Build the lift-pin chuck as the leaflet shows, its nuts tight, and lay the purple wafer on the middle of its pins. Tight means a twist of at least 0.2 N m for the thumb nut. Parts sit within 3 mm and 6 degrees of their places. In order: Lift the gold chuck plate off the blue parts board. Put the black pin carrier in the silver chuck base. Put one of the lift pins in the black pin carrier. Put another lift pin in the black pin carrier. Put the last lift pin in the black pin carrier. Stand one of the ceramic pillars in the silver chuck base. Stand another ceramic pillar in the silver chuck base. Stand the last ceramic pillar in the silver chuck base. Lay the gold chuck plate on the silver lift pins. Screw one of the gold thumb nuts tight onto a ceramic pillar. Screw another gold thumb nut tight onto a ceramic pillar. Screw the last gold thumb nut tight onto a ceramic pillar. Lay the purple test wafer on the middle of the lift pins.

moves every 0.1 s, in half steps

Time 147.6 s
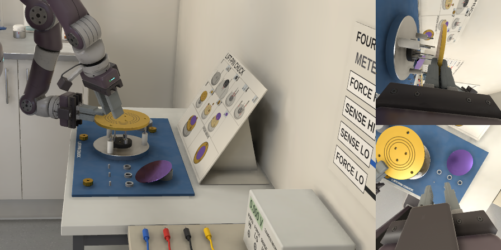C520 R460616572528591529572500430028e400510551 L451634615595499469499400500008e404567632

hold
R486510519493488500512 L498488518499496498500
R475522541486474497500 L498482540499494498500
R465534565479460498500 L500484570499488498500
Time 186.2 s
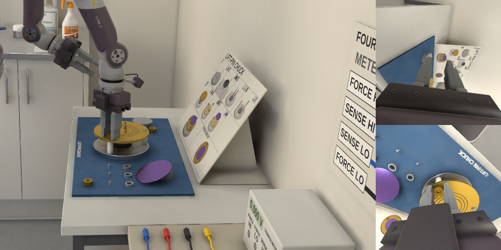C520 R456642594499600500419500558024e422526577 L433621688589545492545411496030e376526685

hold
hold
hold
R501494497
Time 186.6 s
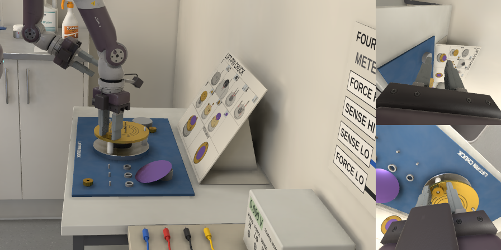C520 R455641594499600499419500559036e422526577 L433621688589545492545411496030e376526685

R501476497
R498460497500494500500
R496466491500482500500
R494484485500468500505
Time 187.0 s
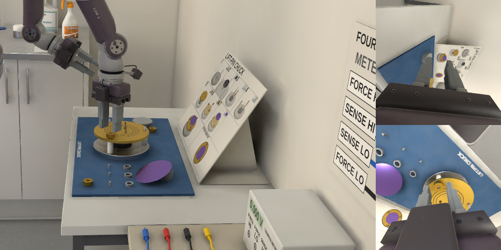C520 R455635593499600500414500552036e420521576 L433621688589545492545411496030e376526685

R496498481500462500500
R495502479500456500500
R495504475500444500500
R493506468500428500500
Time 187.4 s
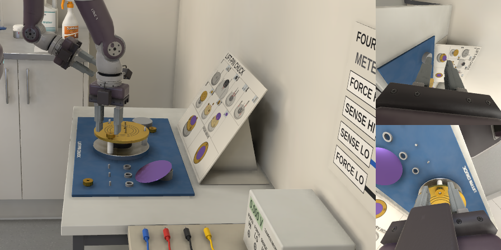C520 R455636590500600500403500523041e420521574 L433621688589545492545411496030e376526685

R490508461500412500500
R489510456500404500500
R491512455500400500500
R492512457500400500500
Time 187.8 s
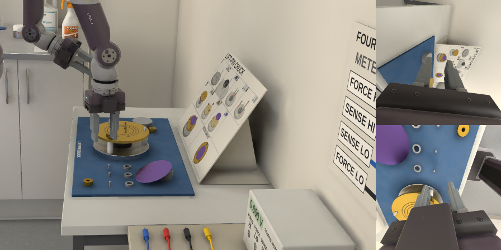C520 R453639580499600500415500448041e421521569 L433621688589545492545411496030e376526685

R491512455497398499500
R491512455497398499500
R489512456500400500500
R489512456500400500500
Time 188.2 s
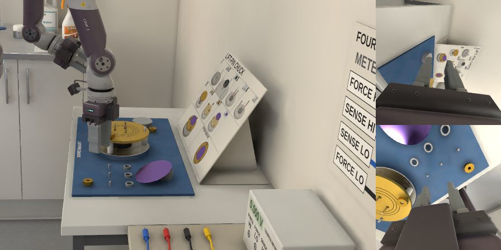C520 R451641572499600500464500407041e423521564 L433621688589545492545411496030e376526685

R492510457499398498500
R491510455497398499500
R491512455497398499500
R489512456498400501500
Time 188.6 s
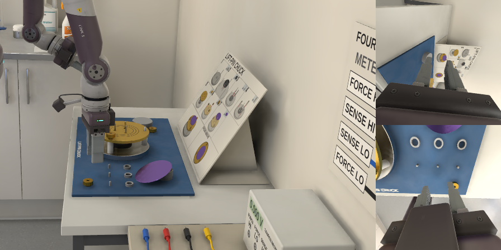C520 R449644562500600500546500411041e424522559 L433621688589545492545411496030e376526685

R490512458500400500500
R490512458499400498500
R492512460499406498500
R492512464497418499500
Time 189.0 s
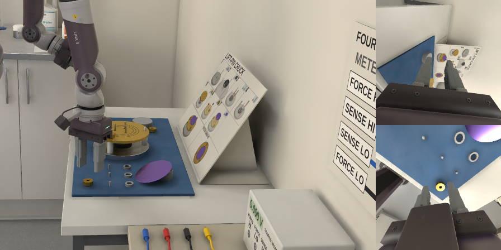C520 R448647555500600501589500455041e425524553 L433621688589545492545411496030e376526685

R493514473497440499500
R496514483500460500500
R496508491500480500500
hold
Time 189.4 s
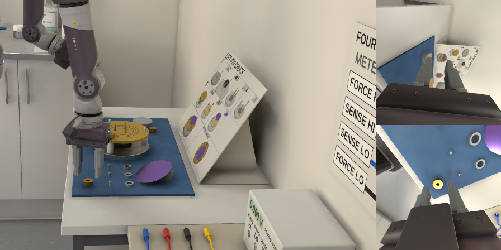C520 R448650551500600500599500486041e427526550 L433621688589545492545411496030e376526685

R497500499
hold
R497502499
R497514502
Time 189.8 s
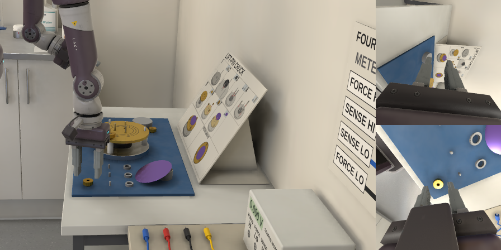C520 R447650551500600500599500487041e427526550 L433621688589545492545411496030e376526685

R499526506
R501530504
R498526501
R497514499
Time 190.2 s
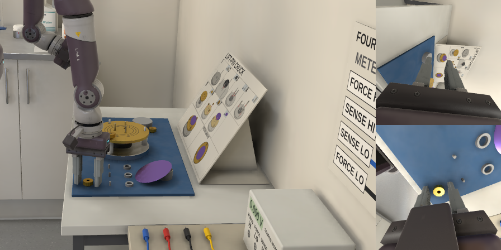C520 R447657552499600500599501486041e429532551 L433621688589545492545411496030e376526685

hold
hold
R499498498499500498477
hold
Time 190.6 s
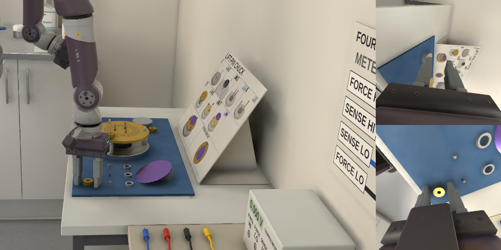C520 R447657552500600499599500486025e429532551 L433621688589545492545411496030e376526685

R497498499500500500500
hold
R499496498
R501476502500500500493
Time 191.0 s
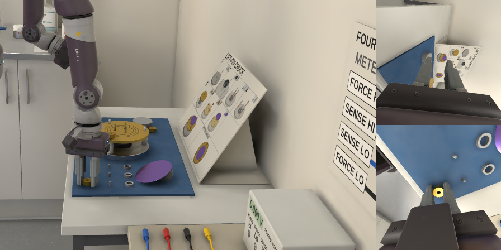C520 R447656552500600500599500486023e429532551 L433621688589545492545411496030e376526685

R505454511500496500504
R518444536500484500500
R530446564500474500500
R540458582501468502500
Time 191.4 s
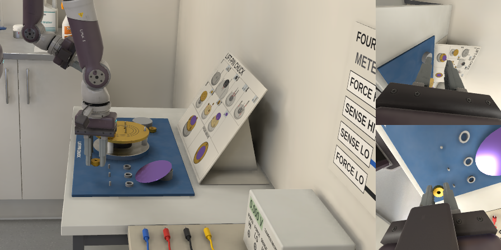C520 R452645562500600499600500499023e426524556 L433620688589545492545411496030e376526685

R542470590501466502500
R544476591503464501500
R545476590502462499500
R544476591502462499500
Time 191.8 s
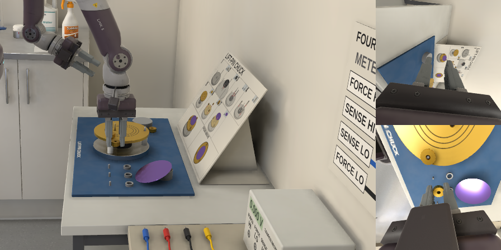C520 R462640581500600499597500526023e426524567 L433621688589545492545411496030e376526685

R544476591502464499500
R544476591502464499500
R545478590503464501500
R545482590503464501500
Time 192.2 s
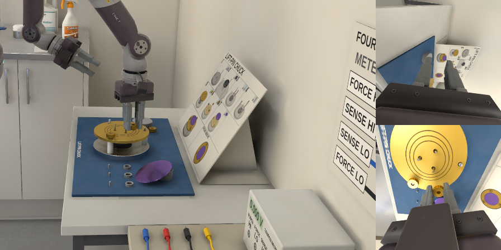C520 R472635600499600500587501550023e427528577 L433621688589545492545411496030e376526685

R542488585502466499500
R530504564502474499500
R517520539502482499500
R509518516
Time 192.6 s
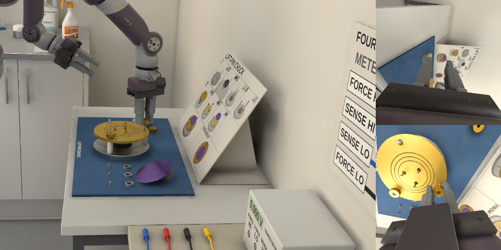C520 R477637613499600500577501564023e429537584 L433621688589545492545411496030e376526685

hold
hold
hold
R499504498
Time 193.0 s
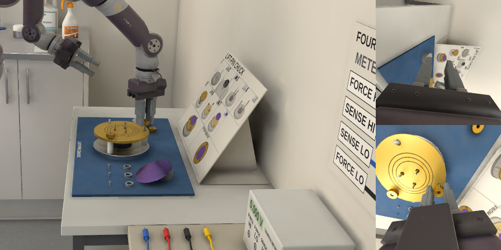C520 R478637613500600500577500564023e430538585 L433621688589545492545411496030e376526685

R501508497
R499510496
R498510497
R498510497
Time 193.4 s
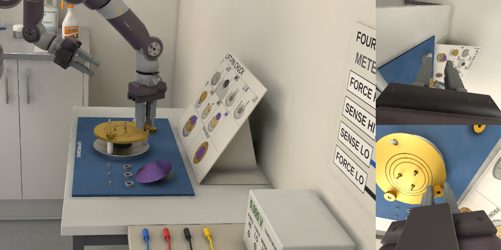C520 R478640613500600500577500564023e430540585 L433621688589545492545411496030e376526685

R498510497500508500500
R498504497501546502500
R498500497499588503500
R498500497499608503500
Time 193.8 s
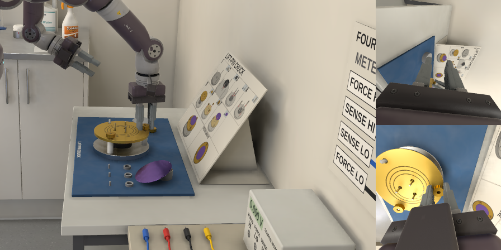C520 R478641613500600500597500526023e431541585 L433621688589545492545411496030e376526685

R497500495501612502500
R497500495501614502500
R497500495499614503500
R497500495499614503500
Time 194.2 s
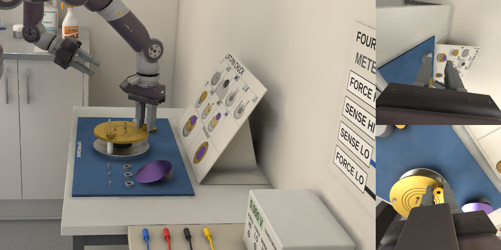C520 R478641613500600500589500455023e431541585 L433621688589545492545411496030e376526685

R497500495501614502500
R495500496501614502500
R495500496501614502500
R495500496501612502500
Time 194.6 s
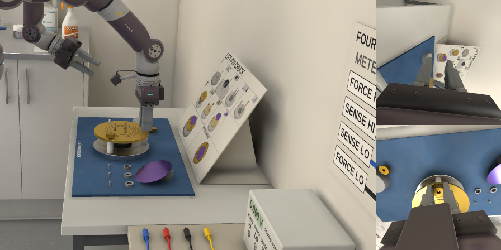C520 R478641613500600500516500401023e431541585 L433621688589545492545411496030e376526685

R495500496502612503500
R495500496502614503500
R495500496501614502500
R495500496501614502500
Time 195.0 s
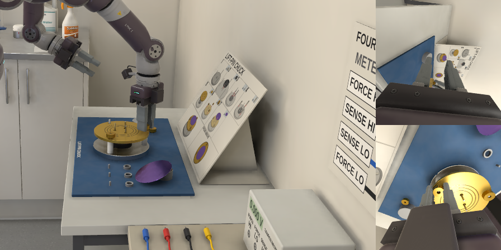C520 R478641612499600500437500422023e431541585 L433621688589545492545411496030e376526685

R496500498501614502500
R496500498501612502500
R496500498501612502500
R496500498501614502500
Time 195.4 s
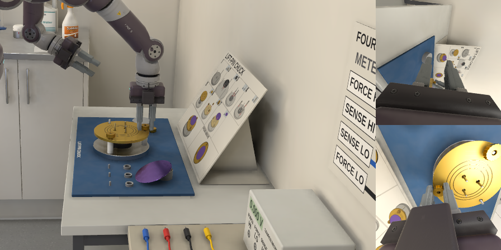C520 R478641612499600501400499495023e431541585 L433621688589545492545411496030e376526685

R496500498501614502500
R496500498501614502500
R496500498501606502500
R496500498501566502500
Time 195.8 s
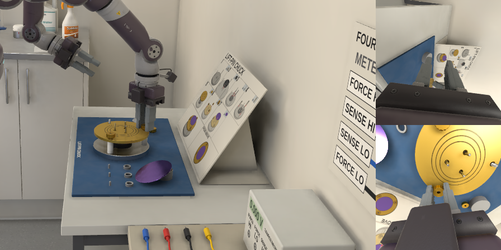C520 R478641612500600501425499566023e431541585 L433621688589545492545411496030e376526685

R496500498501524502500
hold
hold
R499500498500450500511
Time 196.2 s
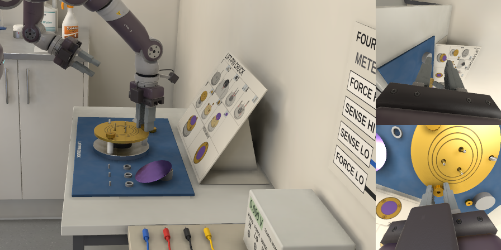C520 R478641612500600501426499567023e431541585 L433621688589545492545411496030e376526685

R499498498498402501500
R499498498500380500500
R500496500500378500500
R499496498500380500500
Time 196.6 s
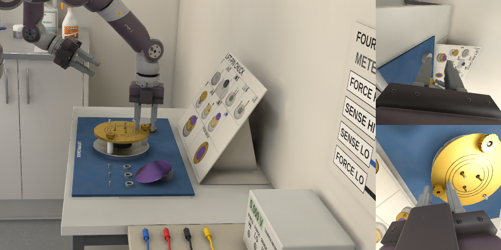C520 R478641613499600500401499487034e431541585 L433621688589545492545411496030e376526685

R499498498502380499500
R498498497502380499500
R498498497499380498500
R499498498499382498500
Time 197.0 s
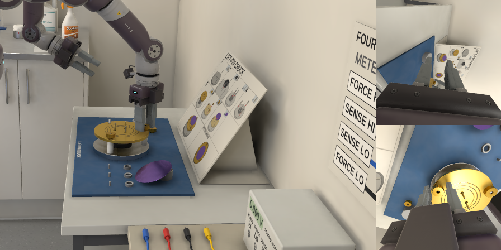C520 R478641612500600500448500415034e431541585 L433621688589545492545411496030e376526685

R499498498500380500500
R499498498500380500500
R498498497500380500500
R498498497500380500500
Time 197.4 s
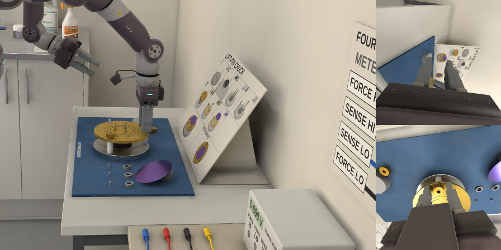C520 R478641613499600500533501406034e431541585 L433621688589545492545411496030e376526685

R499498498499382498500
R499498498501382497500
R499498498500380500500
R498498497500380500500
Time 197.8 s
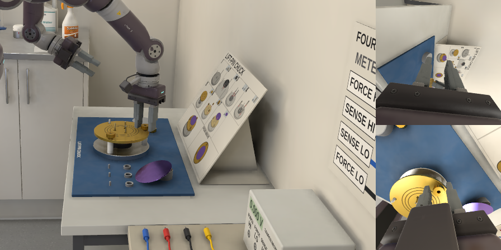C520 R478641613499600500589501455034e431541585 L433621688589545492545411496030e376526685

R498498497499380498500
R499498498501380497500
R499498498500382500500
R498498497500382500500
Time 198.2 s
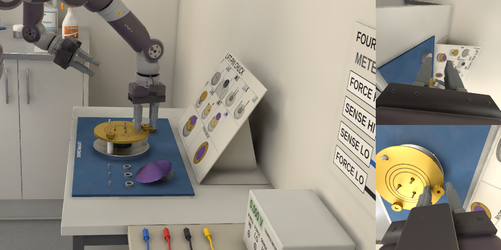C520 R478641613499600500586501550034e431541585 L433621688589545492545411496030e376526685

R498498497499380498500
R499498498501380497500
R499498498502380499500
R498498497500380500500
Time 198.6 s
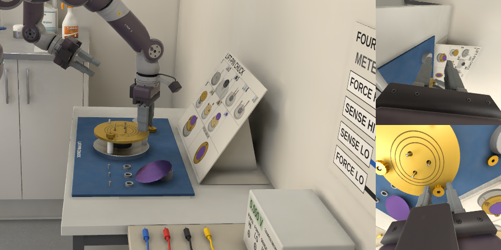C520 R478641613499600501526500596034e431541585 L433621688589545492545411496030e376526685

R498498497499390498500
R499498498499430498500
R499498498502474499500
hold
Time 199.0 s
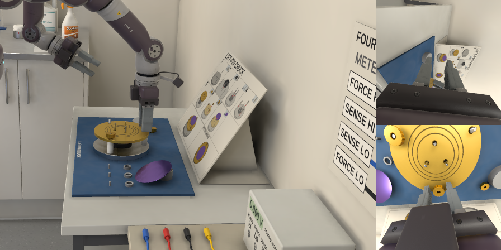C520 R478641613500600500473500596034e431541585 L433621688589545492545411496030e376526685

hold
R498498497500550500466
R499498498501600502500
R499498498501620502500
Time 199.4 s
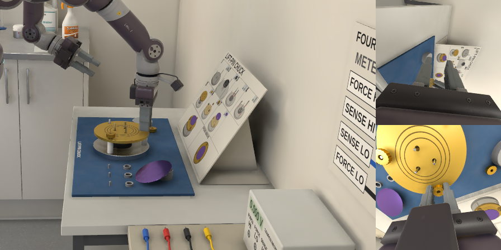C520 R478641613499600501519500598023e431541585 L433621688589545492545411496030e376526685

R499498498500620500500
R499498498500622500500
R499498498501622502500
R499498498501620502500
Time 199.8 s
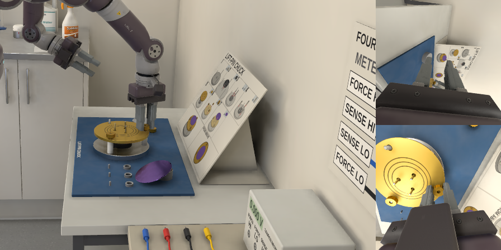C520 R478641613499600500589500546023e431541585 L433621688589545492545411496030e376526685

R499498498501622502500
R498498497501622502500
R498498497501620502500
R498498497501620502500
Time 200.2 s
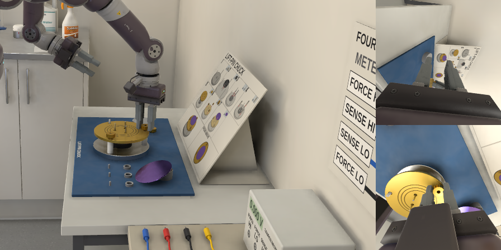C520 R478641613500600500592500460023e431541585 L433621688589545492545411496030e376526685

R499498498501622502500
R499498498501622502500
R499498498501622502500
R499498498501620502500
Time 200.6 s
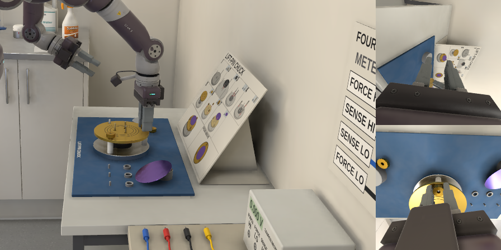C520 R478641613499600500525500403023e431541585 L433621688589545492545411496030e376526685

R499498498503620501500
R499498498502622499500
R499498498500622500500
R499498498502620499500
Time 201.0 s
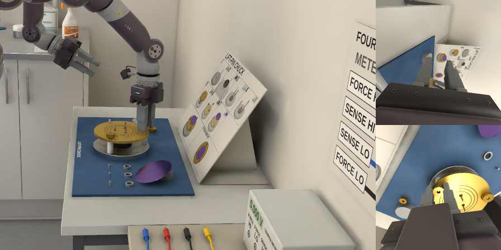C520 R478641613499600500450499413023e431542585 L433621688589545492545411496030e376526685

R499498498502620499500
R499498498501622502500
R499498498501622502500
R499498498502620499500
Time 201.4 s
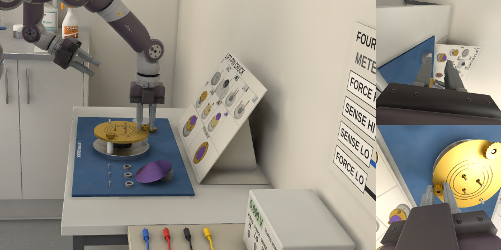C520 R478641613499600500400499496023e431542585 L433621688589545492545411496030e376526685

R499498498500620500500
R499498498500622500500
R499498498500614500500
R499498498502572499500
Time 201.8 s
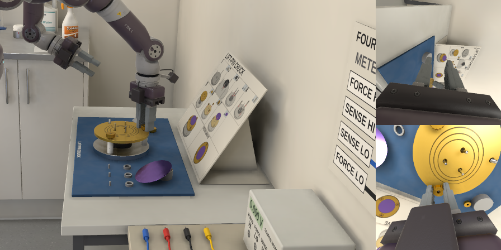C520 R478641613499600500430499571023e431542585 L433621688589545492545411496030e376526685

hold
R499498498500504500500
hold
hold
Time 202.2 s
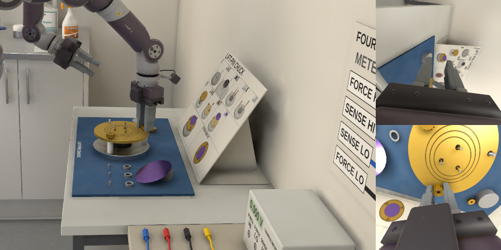C520 R478641613499600500433499575023e431542585 L433621688589545492545411496030e376526685

R498498497500450500511
R498498497500400500500
R498498497500380500500
R499498498502380499500
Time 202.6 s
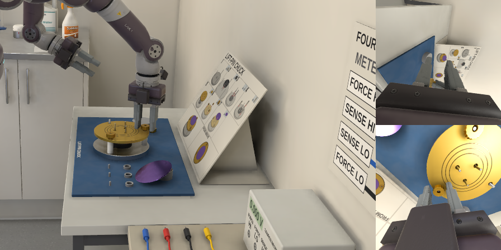C520 R478641613499600500401499515034e431541585 L433621688589545492545411496030e376526685

R499498498502378499500
R498498497500378500500
R498498497499380498500
R498498497499380498500
